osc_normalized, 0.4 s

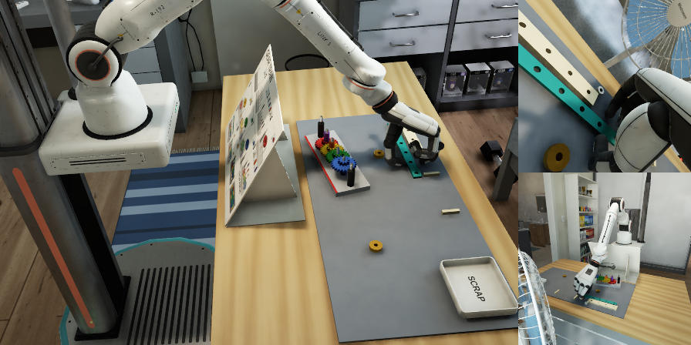R 798 -29 8, 1 -26 -96, 100 4 0, 19, tips 24 39 155, 24 95 156, 9 62 106, -14 57 94, -30 55 85. Base. Camera 427 -1044 842, -2 78 -63, 100 -3 -7

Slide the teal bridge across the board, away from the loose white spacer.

[0.001, 0.003, -0.015, 0.000, 0.000, 0.000, 0.86, -0.001, 0.037, 0.000, 0.006, -0.043, 0.002, 0.000, 0.000, 0.000, 0.000, 0.000, 0.000, 0.000, 0.000, 0.000, 0.000, 0.000, 0.000]
